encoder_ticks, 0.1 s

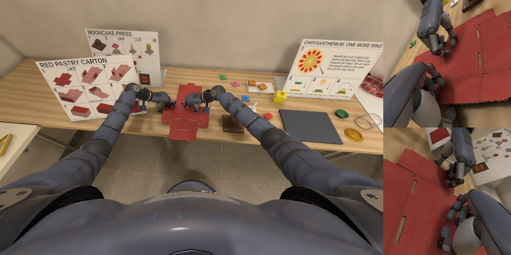R joints 43 15 -52 67 72 -49 -43, 593 12 1, 8 17 -98, 36 91 19, 5, tips 18 33 106, 18 63 108, 6 44 74, -10 40 66, -21 39 60. L joints 35 22 -26 67 72 -69 -63, 594 144 1, 5 -15 -99, -33 93 -16, 26, tips 17 -18 107, 16 -75 107, 6 -44 74, -10 -40 66, -22 -39 60. Torso joints 719. Base. Camera 114 0 613, 50 0 -87, 0 -100 0
2541,2224,1455,2816,2862,1485,1557,5,18,33,106,18,63,108,6,44,74,-10,40,66,-21,39,60,2444,2295,1751,2816,2869,1258,1327,26,17,-18,107,16,-75,107,6,-44,74,-10,-40,66,-22,-39,60,719,0,0,2048

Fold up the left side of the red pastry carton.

2534,2219,1456,2800,2870,1492,1540,10,19,29,110,18,63,107,6,44,74,-10,41,66,-21,39,60,2417,2291,1770,2844,2872,1295,1345,26,17,-18,107,16,-75,108,6,-44,74,-10,-40,66,-22,-39,60,718,0,0,2048
